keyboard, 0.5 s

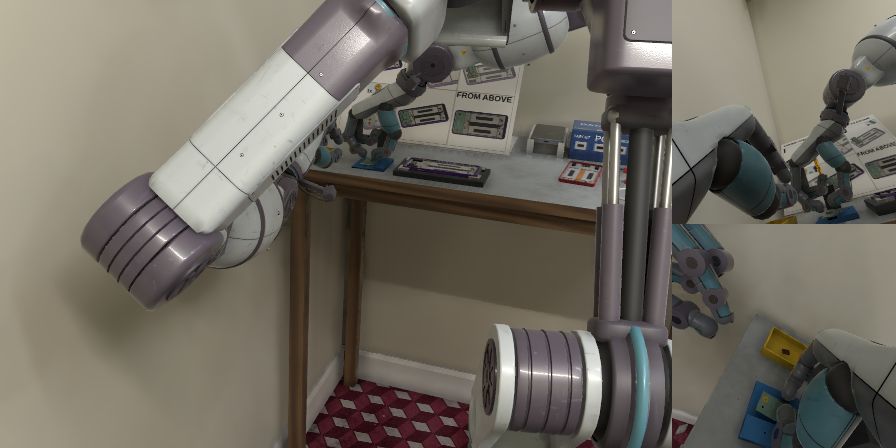R 87 420 1460, 0 100 0, -88 0 47, 0, tips 24 44 133, 27 73 136, 8 54 93. L 11 367 1350, 44 36 82, 4 91 -42, 0, tips 22 -45 154, 25 -71 155, 9 -55 93. Base. Camera 1254, 1 37 93, 100 -3 0

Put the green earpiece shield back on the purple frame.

R> d2 f3 w2 j1
